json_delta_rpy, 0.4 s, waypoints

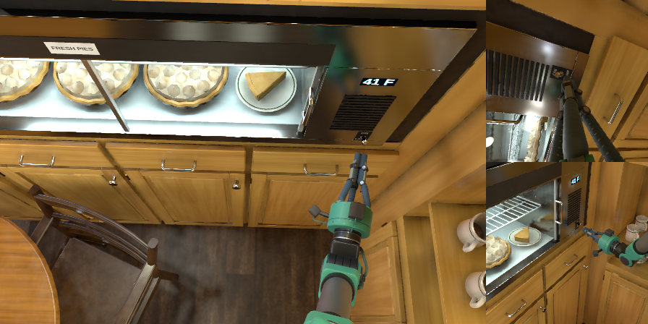R 880 -452 360, 97 -23 -4, -21 -84 -50, 2. Camera 488 -158 1349, 35 0 -94, 3 -100 1

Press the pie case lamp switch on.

{"arm": {"position": {"x": -48.8, "y": 20.1, "z": 2.8}, "rotation": {"roll": 0.0, "pitch": 0.0, "yaw": 0.1}, "grip": 0.22}}
